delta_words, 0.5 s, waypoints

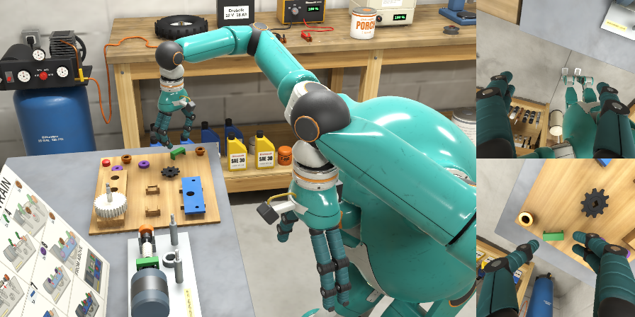R -173 669 1241, 1 100 0, -68 0 -74, 52, tips 0 -35 145, 12 34 147, -12 34 147. L 98 514 565, 0 100 0, -41 0 91, 126, tips 0 75 145, 12 -74 147, -12 -74 147. Base. Camera 742, 0 51 86, 100 1 0

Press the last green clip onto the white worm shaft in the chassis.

R left 1 down 14 away 8 tipaway 0 open 1t500500500i500500500m500500500 L right 0
